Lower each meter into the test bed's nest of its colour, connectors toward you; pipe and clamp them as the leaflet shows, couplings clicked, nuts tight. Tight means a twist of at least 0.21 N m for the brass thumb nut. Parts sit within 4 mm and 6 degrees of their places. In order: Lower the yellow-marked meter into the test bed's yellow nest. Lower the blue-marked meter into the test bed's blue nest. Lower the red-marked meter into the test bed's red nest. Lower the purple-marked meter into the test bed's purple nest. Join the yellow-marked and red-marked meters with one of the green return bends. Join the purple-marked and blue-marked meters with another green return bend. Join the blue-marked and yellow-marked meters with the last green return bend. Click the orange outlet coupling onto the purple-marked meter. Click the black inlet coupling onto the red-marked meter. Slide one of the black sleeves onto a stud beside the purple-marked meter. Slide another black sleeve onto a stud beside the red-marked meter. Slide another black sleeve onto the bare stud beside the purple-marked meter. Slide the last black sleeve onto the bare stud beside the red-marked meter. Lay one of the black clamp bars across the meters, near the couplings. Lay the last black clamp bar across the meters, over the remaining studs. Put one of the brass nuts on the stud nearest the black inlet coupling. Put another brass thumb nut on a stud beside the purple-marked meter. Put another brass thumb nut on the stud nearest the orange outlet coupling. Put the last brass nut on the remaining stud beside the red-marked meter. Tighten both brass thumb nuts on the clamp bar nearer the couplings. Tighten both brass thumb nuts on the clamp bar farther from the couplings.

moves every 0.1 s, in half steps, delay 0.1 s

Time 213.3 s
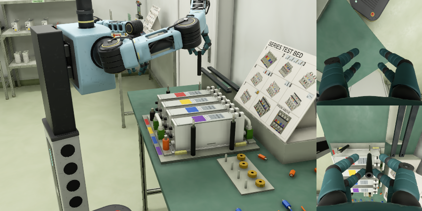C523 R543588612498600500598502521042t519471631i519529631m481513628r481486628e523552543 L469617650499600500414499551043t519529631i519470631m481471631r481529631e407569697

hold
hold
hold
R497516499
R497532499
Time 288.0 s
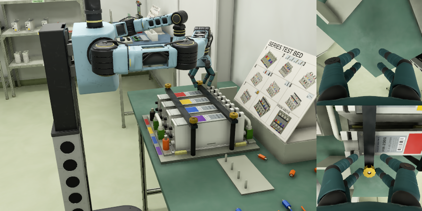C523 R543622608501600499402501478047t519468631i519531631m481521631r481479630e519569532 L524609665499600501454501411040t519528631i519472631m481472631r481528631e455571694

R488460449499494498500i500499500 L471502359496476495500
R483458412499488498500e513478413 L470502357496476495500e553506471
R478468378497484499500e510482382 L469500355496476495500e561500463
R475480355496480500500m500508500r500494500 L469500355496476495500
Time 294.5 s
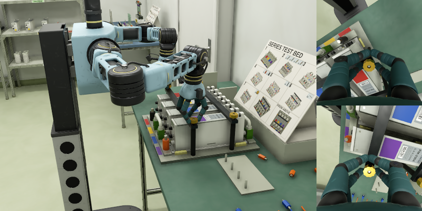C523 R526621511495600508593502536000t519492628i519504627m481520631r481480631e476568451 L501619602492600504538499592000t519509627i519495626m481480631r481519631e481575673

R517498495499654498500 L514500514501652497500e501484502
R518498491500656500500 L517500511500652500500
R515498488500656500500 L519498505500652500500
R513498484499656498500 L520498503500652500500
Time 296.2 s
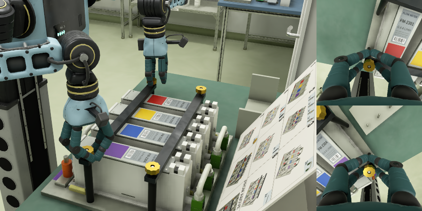C529 R467620412506600493418501443000t519492628i519504627m481520631r481480631e393566392 L504618505509600498489498401000t519509627i519495626m481480631r481520631e516571578

R504498508500450500500t500490503i500511503m500495498r500505498 L497498510500450500500t500511503i500488504m500504498r500497498
R508498513500406500500t500482503i500521504m500506499r500495499 L496500515500406500500t500517504i500480505m500494500r500506500
R508498519500370500500t500482503i500522504m500508500r500493500 L493500520500372500500t500515503i500480504m500492500r500508500
R507498520500352500500t500488501m500509500r500492500 L490498520500354500500m500492500r500508500
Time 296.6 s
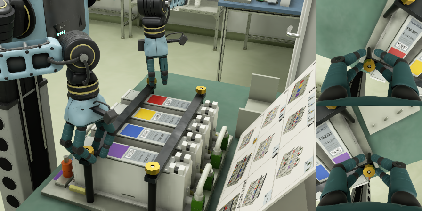C529 R468620412508600496445501417026t519477631i519519630m481523631r481477631e394566392 L503618506509600501527498404028t519524631i519480630m481476631r481524631e516571578

R503498522500346500500m500505500r500495500 L487498520500348500500i500493501m500495500r500505500
R500498523501346498500m500502500r500498500 L484498518500346500500m500498500r500501500e499506494
R496498525501346498500 L482500514500346500500t500501500e501490496
R492498524500346500500 L477500510502346501500m500501500e502476497
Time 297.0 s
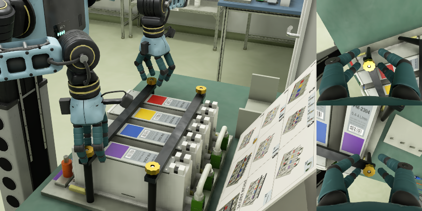C529 R468620414508600503524501403038t519472631i519527631m481528631r481472631e393566392 L500618509505600507589498454038t519527631i519473631m481472631r481528631e516572578

R486498522500344500500 L478500506502344501500
R484498518500344500500 L476498502502344501500
R479498514500344500500 L480498497500344500500
R479498512500346500500 L480498493500346500500
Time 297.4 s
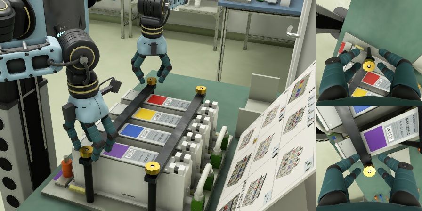C529 R468620415503600508588501452039t519472631i519527631m481528631r481472631e393567392 L495617508498600509594498535039t519528631i519473631m481472631r481528631e516570577

R477498508500346500500 L481500488500346500500e500502500
R476498502502346501500 L484500485500346500500
R478500496502344501500 L489500484500344500500
R479500492500344500500 L493498482499344502500
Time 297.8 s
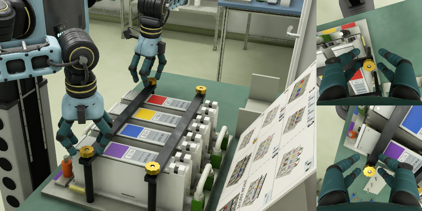C529 R467620416497600509597501523039t519472631i519527631m481528631r481472631e393567392 L494618504493600506547498588039t519528631i519473631m481473631r481528631e516571577

R481500488500344500500 L499498482499344502500
R485498486499346502500 L502498481499346502500
R488498483499346502500 L506498482500346500500e501496506
R493498482499346502500 L509498484500346500500
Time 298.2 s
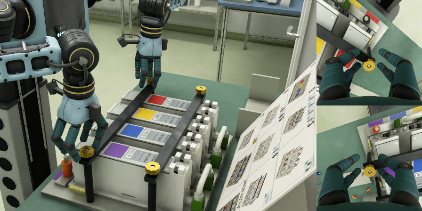C529 R465620415492600504549501587039t519472631i519527631m481528631r481472631e393567392 L495617500491600499466498594039t519528631i519473631m481473631r481528631e516572577

R497498480500344500500e503498500 L514500488498346499500
R502498481500344500500e503496500 L516500492498346499500
R506498482498344499500e503494500 L519500494498346499500
R509500484498346499500 L520500500498344499500
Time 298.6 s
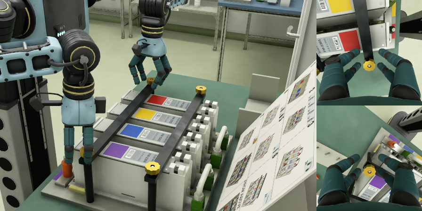C529 R465620414492600496458501591039t519472631i519527631m481528631r481472631e394566392 L499617498496600492404498529039t519528631i519473631m481473631r481528631e516570578

R514500488498346499500 L520500503498344499500
R517498490498346499500 L520500507498344499500
R519498494498344499500 L519498512500346500500
R520498497498352499500 L516498515500354500500
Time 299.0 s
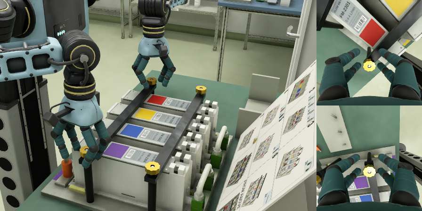C529 R466620413499600492405501531039t519472631i519527631m481528631r481472631e394566392 L503618500503600492414499449039t519528631i519473631m481473631r481528631e516571578

R513498500498390499500 L510498513500392500500
L504500508498436499500
hold
R499500502500492500500
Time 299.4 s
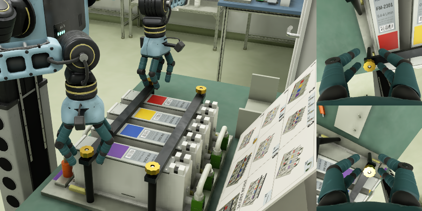C529 R466620412503600491401502484039t519472631i519527631m481528631r481472631e393566392 L504618502507600494447498415039t519528631i519473631m481473631r481528631e516571578

hold
hold
hold
R499498504500502500500t500506500i500494500m500494500r500506500 L499498502502502501500t500494500i500506500m500505500r500495500
R499498504500504500500t500512500i500488500m500488500r500512500 L499498502503506500500t500488500i500512500m500511500r500489500
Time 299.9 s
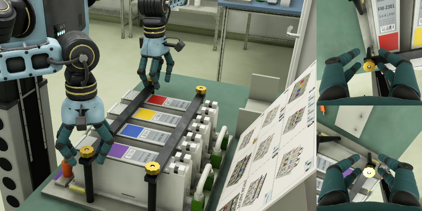C529 R466620412503600492401501483039t519472631i519527631m481528631r481472631e393566392 L504618502507600494447498415038t519528631i519473631m481473631r481527631e516571578

R499498504500506500500t500512500i500488500m500488500r500512500 L499498502503508500500t500488500m500511500r500489500
R498498503500516500500t500511500i500489500m500488500r500512500 L498500503500516500500t500489500i500511500m500512500r500489500
R492498504499552502500t500500499i500498498m500496498r500503498 L494500498500552500500t500501499i500501499m500503499r500498499
R485500504499594502500t500502497i500494496m500489495r500510495 L489500494500594500500t500499498i500505497m500509496r500492496
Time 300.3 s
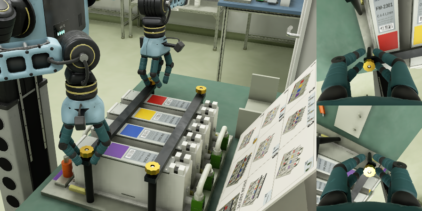C529 R466620412502600491400501492012t519486631i519514631m481521633r481479632e394566392 L504617502506600494440499420013t519514631i519485631m481479632r481521632e516571578

R480500507499628502500t500505496i500489494m500482492r500517492 L483500492500628500500t500496496i500510494m500515493r500484493
R480498510498646499500t500507496i500487494m500481492r500519492 L480500493500646500500t500492496i500514493m500518492r500481492
R481496516498652499500t500505498i500491496r500518493 L477498498499652502500i500510495e500496503
R483496520500654500500i500496498 L476498502499654502500t500497499i500505498
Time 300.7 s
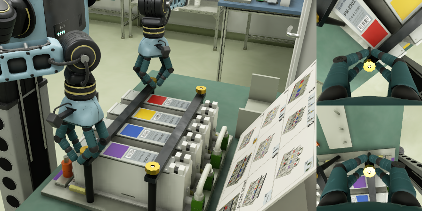C529 R465620413496600492419501559000t519490627i519504625m481521631r481480631e394566392 L502618499501600492402499479000t519510627i519495625m481480630r481521631e516572578

R486496522500656500500 L477498508499654502500
R490496523500656500500i500499500 L477498510499654502500i500501500
R494496525500656500500 L481500516500654500500
R499498524500654500500 L484500518500654500500
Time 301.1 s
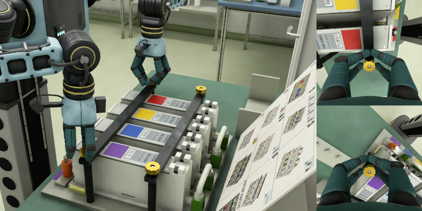C529 R465620414492600497479502598000t519490627i519504625m481520631r481480631e394567392 L498618498495600493413499549000t519509627i519495625m481480630r481520630e516572578

R504498525502654501500 L486500522500654500500e501494498
R508498523502654501500 L492498524500654500500
R513498520500654500500 L496498525500656500500
R517498518500656500500 L501498526500656500500
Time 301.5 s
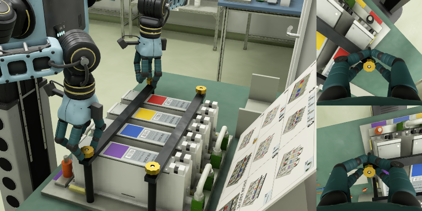C529 R466620416492600505566501575000t519490627i519504626m481520631r481480631e394567392 L494618501492600500488499599000t519509627i519495625m481480630r481520630e516571578

R519498514500656500500 L506498525500654500500
R522498511501656498500 L509500524500654500500e500494497
R522496504501654498500 L513500520500654500500
R522496501500654500500 L517498518501654498500
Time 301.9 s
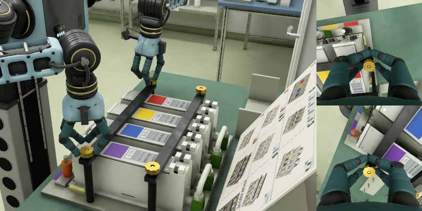C529 R467620416498600509600502502000t519490627i519504626m481520631r481480631e394567392 L494618506494600506565500576000t519509627i519495625m481480630r481520630e516571578

R521498496500654500500 L519498514501654498500
R518498493500654500500 L520498510501654498500
R514498488498654499500 L521500506501654498500e501488496
R511498486498654499500 L520500500500654500500r500483494
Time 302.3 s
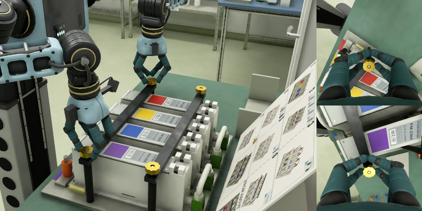C529 R468621415504600508576502435000t519490627i519504626m481520631r481480631e394567392 L496618508500600509599499514000t519509627i519495625m481480631r481520630e516571578

R506498482498654499500 L519498494500654500500
R504498481498656499500 L519498492500656500500
R499496482498656499500 L514498488498656499500
R496496482500656500500 L511498486498656499500
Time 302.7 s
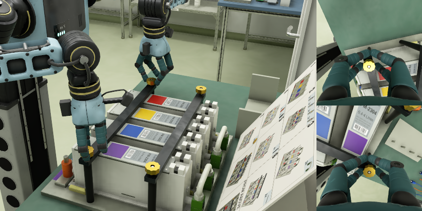C529 R469621413509600502504501400000t519490627i519504626m481520631r481480631e393567392 L501618508506600506577500436000t519509627i519495625m481480630r481520630e516569578

R490498483500654500500 L508500483498654499500e500490503
R488498486500646500500e506500499 L503500482498646499500
R489496492498608499500e506498499 L500498487498608499500
R492496497498564499500e506494499 L499498494498564499500e500500500
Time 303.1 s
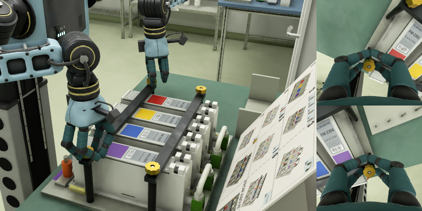C529 R468621412507600495425502434000t519490627i519504626m481520631r481480630e393567392 L504618505509600499500499400000t519509627i519495625m481480630r481520630e516567578

hold
hold
L499500502500502500500
hold
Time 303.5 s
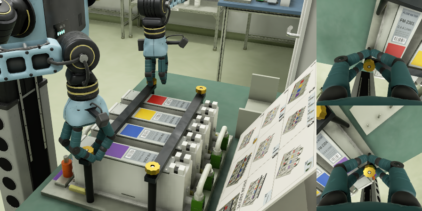C529 R467621412507600493418502443000t519490627i519504626m481520631r481480630e393566392 L504618504509600498488499401000t519509627i519495625m481480630r481520630e516568578

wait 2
R499498504500498500500 L499498504500498500500
R499496504500488500500t500498501i500502501m500485495r500514495 L498498506500488500500t500502501i500498501m500514495r500486495
R504496508500450500500t500491502i500512503m500495498r500504498 L497498510500450500500t500509503i500489504m500505499r500496499
R508496513500406500500t500484504i500521505m500505500r500495500 L497498518500406500500t500516504i500480506m500495501r500505501
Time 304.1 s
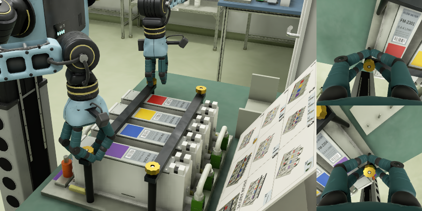C529 R467621412507600493420502440000t519490627i519505626m481520631r481480630e393566392 L504618505509600499491499400000t519510627i519495626m481480630r481520630e516568578

R508496519500372500500t500484503i500521504m500507500r500493500 L494498521500370500500t500516503i500479505m500493501r500508501
R506496522500354500500i500515503m500507501r500492501 L490498523500354500500m500492501r500508501
R505498524500348500500r500495501 L487498520500348500500m500495500e500506497
R502500524500346500500m500502500 L484498518500346500500r500502500e500502497
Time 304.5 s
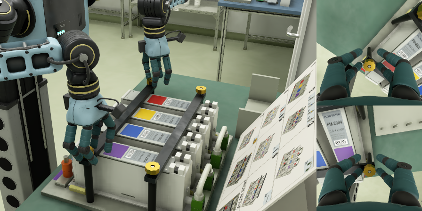C529 R468620413509600498463501407035t519474631i519525630m481526631r481475631e393566392 L503618507508600503545499411034t519526631i519476631m481474631r481526631e516569578

R495500524500346500500 L482500514500344500500e500502497
R490500523500344500500 L479500512500344500500e500502497
R487498520500344500500 L476500505500344500500
R484498518500344500500 L476500502502346501500
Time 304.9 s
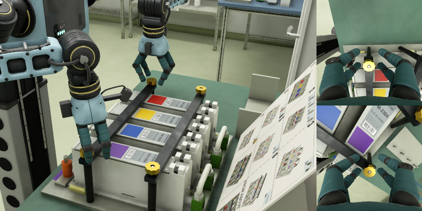C529 R469620414507600506552501415039t519472631i519528631m481528631r481472631e393567392 L498618509503600508599499483039t519528631i519473631m481472631r481528631e516570578

R482498514500346500500 L478500496502346501500
R477498510500346500500 L479500492502346501500
R478498506500346500500 L482500487500344500500
R476498502502344501500 L485498486500344500500e499506502
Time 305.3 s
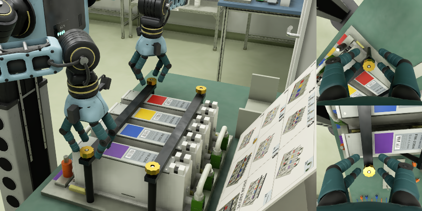C529 R468620416501600509598501481039t519472631i519528631m481528631r481472631e393567392 L494618506495600508579499561039t519528631i519473631m481472631r481528631e516572577

R478498496500344500500 L489498484500344500500e499504502
R479500494500344500500 L493498482500346500500e500498503
R481500488500346500500 L497500480500346500500
R484500485499346502500 L502500481498346499500
